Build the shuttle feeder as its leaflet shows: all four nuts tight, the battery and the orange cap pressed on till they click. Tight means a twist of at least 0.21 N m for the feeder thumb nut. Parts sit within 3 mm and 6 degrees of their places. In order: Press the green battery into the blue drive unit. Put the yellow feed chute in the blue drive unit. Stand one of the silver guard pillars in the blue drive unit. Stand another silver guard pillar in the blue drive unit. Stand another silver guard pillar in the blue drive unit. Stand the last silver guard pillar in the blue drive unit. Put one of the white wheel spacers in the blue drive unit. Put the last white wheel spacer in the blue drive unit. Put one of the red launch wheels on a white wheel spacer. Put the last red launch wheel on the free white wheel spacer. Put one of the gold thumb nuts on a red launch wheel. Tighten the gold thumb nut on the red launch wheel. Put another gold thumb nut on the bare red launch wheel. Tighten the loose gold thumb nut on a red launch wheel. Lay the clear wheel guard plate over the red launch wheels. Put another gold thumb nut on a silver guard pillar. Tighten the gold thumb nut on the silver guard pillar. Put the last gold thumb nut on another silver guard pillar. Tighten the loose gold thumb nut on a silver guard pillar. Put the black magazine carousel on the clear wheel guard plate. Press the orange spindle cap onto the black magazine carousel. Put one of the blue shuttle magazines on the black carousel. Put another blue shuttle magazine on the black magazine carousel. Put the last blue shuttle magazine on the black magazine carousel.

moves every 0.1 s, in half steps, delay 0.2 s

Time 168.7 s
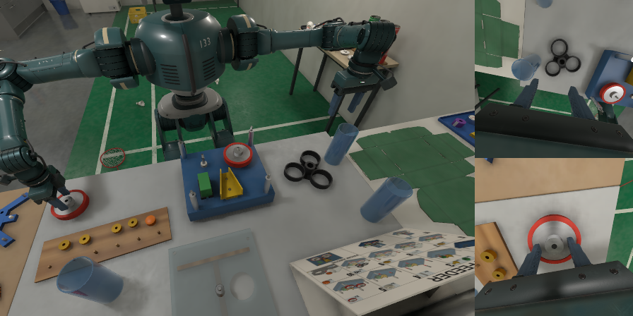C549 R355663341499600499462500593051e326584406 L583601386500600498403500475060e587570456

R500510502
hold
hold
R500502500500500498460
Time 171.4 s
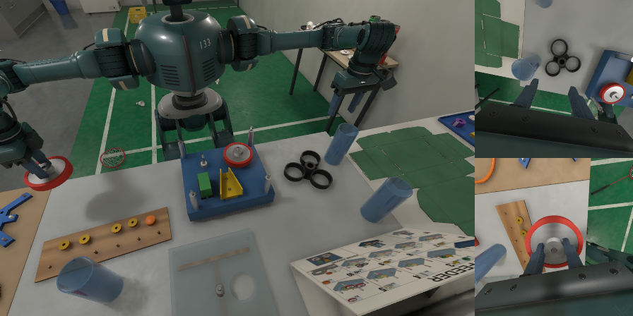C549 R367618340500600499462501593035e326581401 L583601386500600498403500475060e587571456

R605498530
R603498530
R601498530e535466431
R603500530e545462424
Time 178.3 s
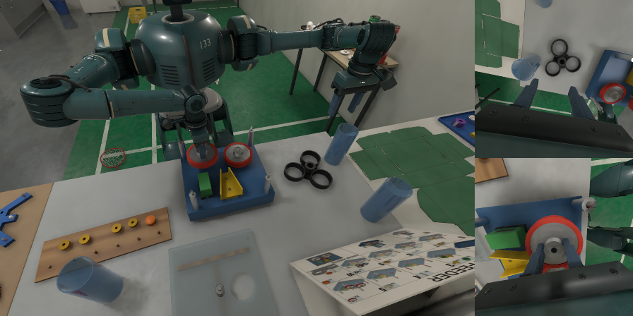C549 R470638375500600499462501593035e405565344 L583602386500600498403500475060e587571456

R500502500
R500502500
hold
R500500500
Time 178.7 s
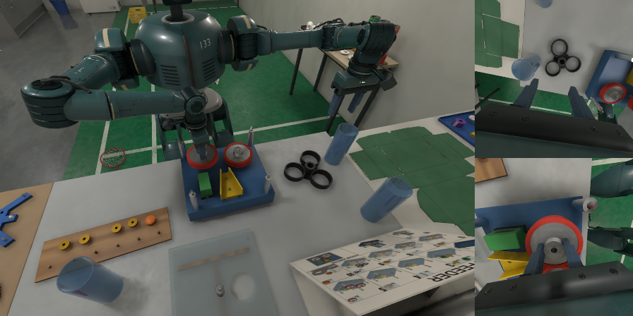C549 R470639375500600499462501593035e405565344 L583602386500600498403500475060e587571456

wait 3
R500502502
R500506502
R500512500
R498514500
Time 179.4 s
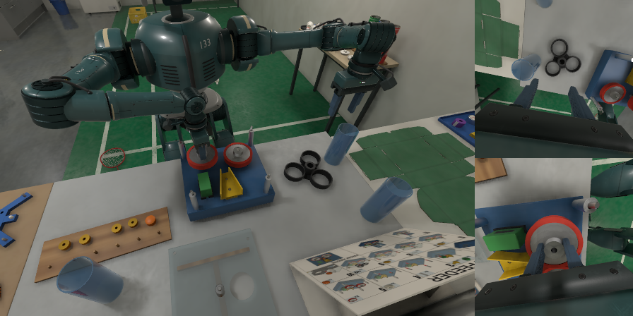C549 R470639375500600499462501593035e405566344 L583602386500600498403500475060e587571456

R500516500
R500516500
R500516500
R500516500
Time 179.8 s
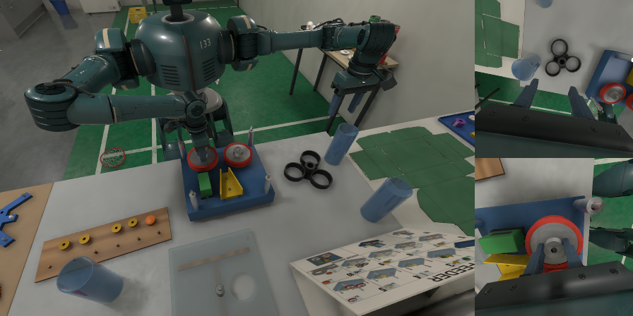C549 R470642375500600499462501593035e405568344 L583602386500600498403500475060e587571456

R498512500
R498506498
hold
hold
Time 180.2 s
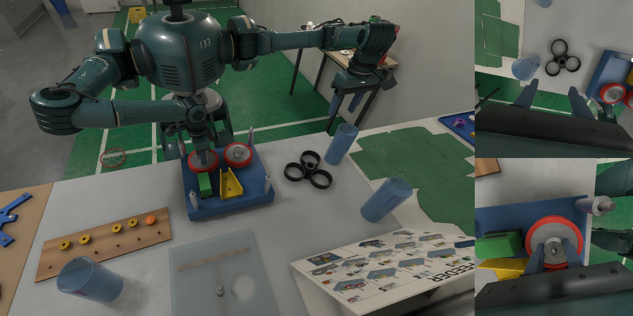C549 R470646375500600499462501593035e406570343 L583602386500600498403500475060e587571456

R498500500
hold
R498502500500500500514
R498502500500500500510
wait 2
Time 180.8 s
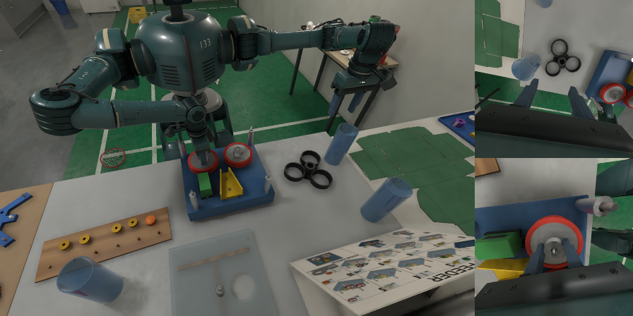C549 R470646375500600499462501593035e406570343 L583602386500600498403500475060e587571456

R500498500
R500488500e500486502
R500476500
R498458500
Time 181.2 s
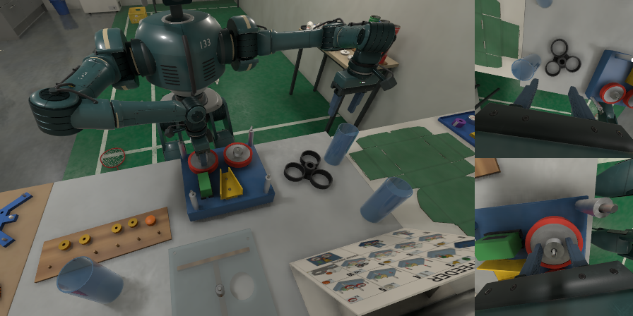C549 R470646375500600499462501593045e405570343 L583602386500600498403500475060e587571456

R496444500
R498434502
R502434502
R498442496500494502500
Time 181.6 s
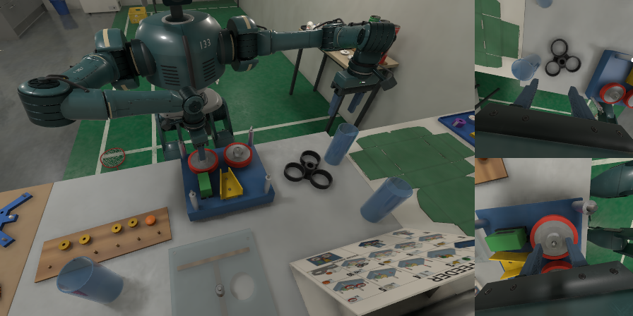C549 R469638375500600499462501593045e404565344 L583602386500600498403500475060e587571456

R490452488500488502500
R473466475502478500500
R456478462502470500500
R446492452500466500500e428504507
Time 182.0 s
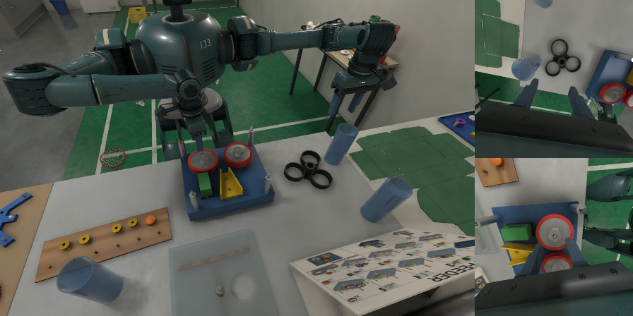C549 R468625374500600499457501590045e401559345 L583602386500600498403500475060e587571456

R446500452500466500500
R446504452500466500500
R446508454500466500500
R448508456498464500500
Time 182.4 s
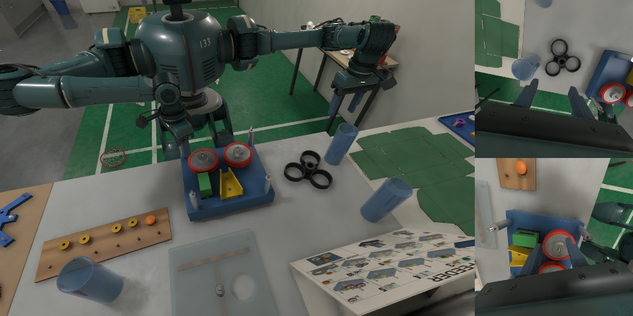C549 R457623364500600500436500577045e386560347 L583602386500600498403500475060e587571456

R450506458498464502500
R454504458500466502500
R456504460500466500500
R460506461500466500500
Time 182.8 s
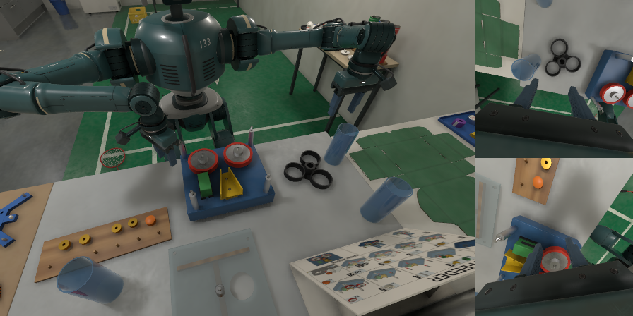C549 R448624356500600499421501561045e373564350 L583602386500600498403500475060e587571456

R462508459498466500500
R464514459500466500500
R464518461500464500500e475508515
R465522463500464502500
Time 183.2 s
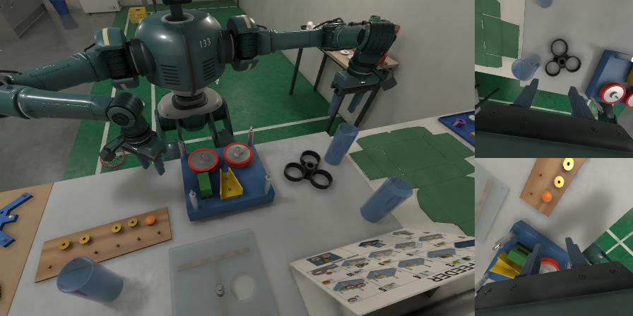C549 R438626346501600499407501537045e364567353 L583602386500600498403500475060e587571456

R467524463498466500500
R467528465500466500500
R469528465500466500500
R469526465500466500500
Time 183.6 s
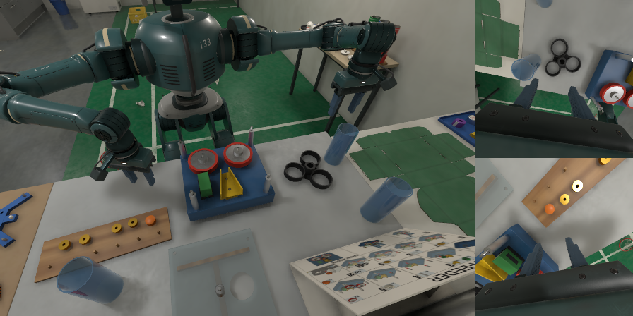C549 R431631338501600500401501512045e359569356 L583602386500600498403500475060e587571456

R467526465500466500500
R465530467498466500500
R465534467498464500500
R469536469500464500500
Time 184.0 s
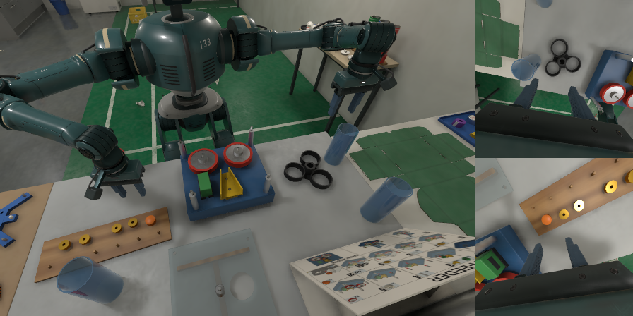C549 R425636332501600500400501490045e355573358 L583602386500600498403500475060e587571456

R473538473500468500500
R479540481500476500500
R483542485500486500500
R490544490498494500500
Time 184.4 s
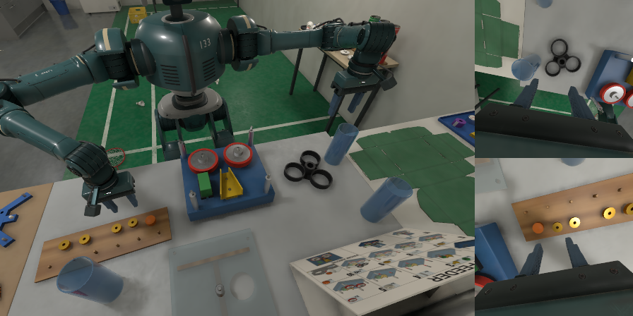C549 R418644325501600500407501464045e353576360 L583602386500600498403500475060e587571456

R494548494e506508494
R500546498
R502544498500500500500
R502542500
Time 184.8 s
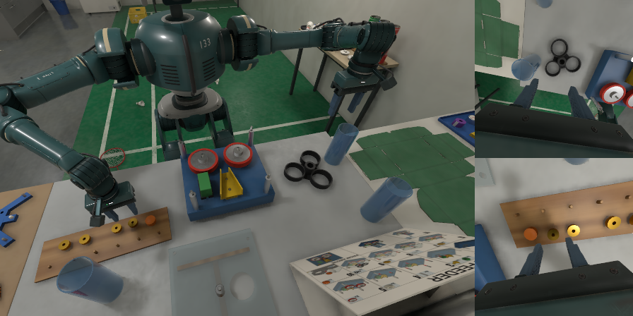C549 R416653324501600500409501460045e353578360 L583601386500600498403500475060e587571456

R500540500
R502532502
R502528504
R502524502
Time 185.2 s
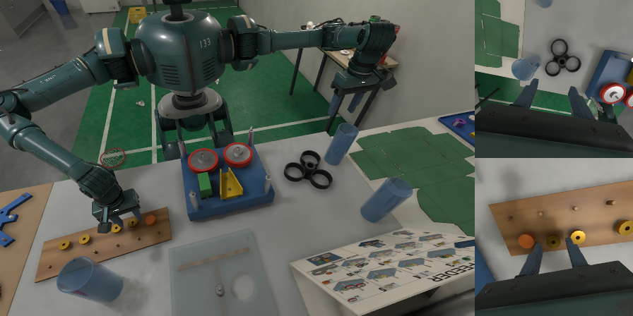C549 R416663323501600500409501460045e355581358 L583602386500600498403500475060e587571456

R500522502
R500516502
R500510500
hold
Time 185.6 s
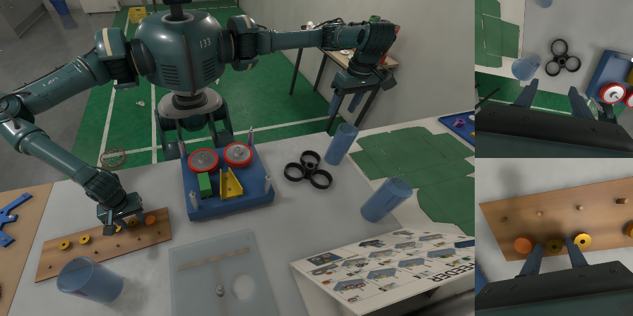C549 R417668324501600500409501460045e356583358 L583602386500600498403500475060e587571456

hold
R498502498500500500494
R498502496
hold
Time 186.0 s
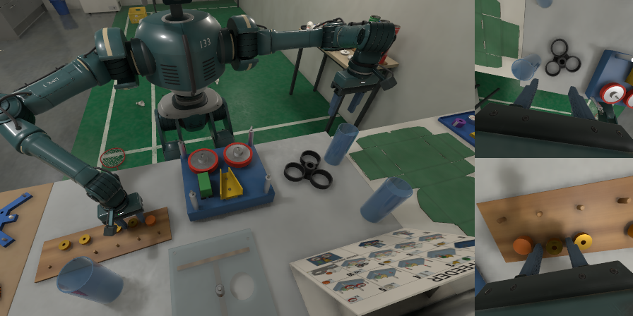C549 R417668324501600500408501460045e356584358 L583602386500600498403500475060e587571456

R500502498500500500494
hold
R500502500500498500494
hold
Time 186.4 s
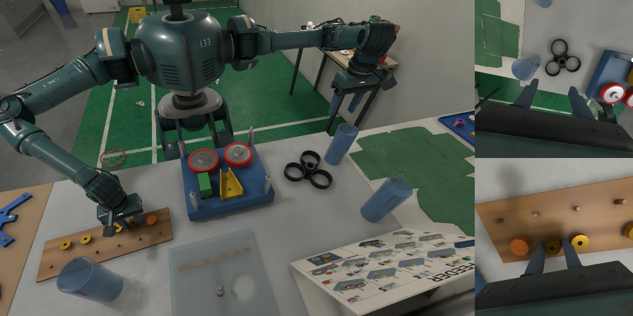C549 R416668323500600500408500460033e356584357 L583602386500600498403500475060e587571456

R502502500500500500494
hold
hold
R500502500
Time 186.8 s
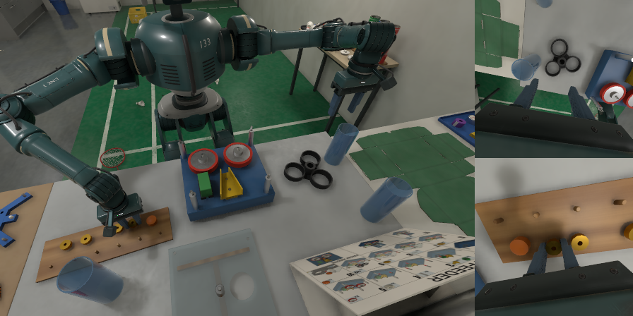C549 R416668323500600500409500460027e356584357 L583602386500600498403500475060e587571456

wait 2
R500496500
R500488500
R500476498
R498466498
R498454500500498500500
R500440502502494500500
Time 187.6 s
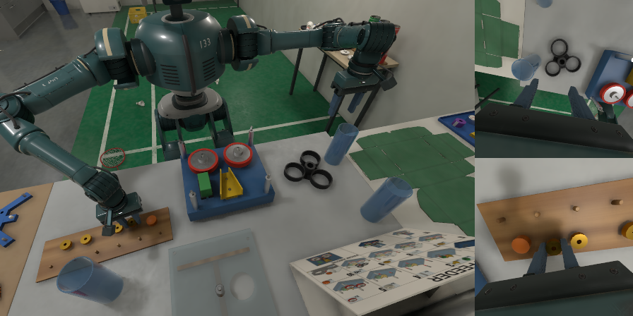C549 R416666323500600500409500459027e356583358 L583602386500600498403500475060e587571456

R504422502500492500500
R506410504500490500500
R512408510500488500500e494464506
R521416519500486500500
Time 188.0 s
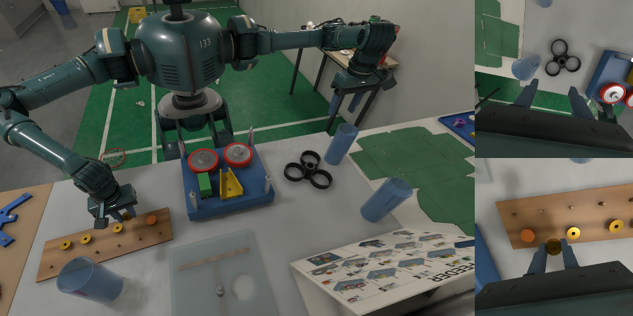C549 R416656323501600500410501457027e353579359 L583602386500600498403500475060e587571456

R543438532500480502500
R564458546502472500500
R576474551502468500500
R580480551500466500500
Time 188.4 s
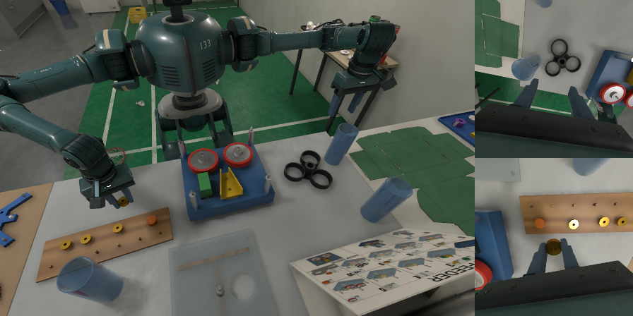C549 R421637327501600499415500447027e354573360 L583601386500600498403500475060e587571456

R586482551500466500500
R586482551500468500500e569480465
R584484553500468500500e571480467
R580484553500466498500e573484473
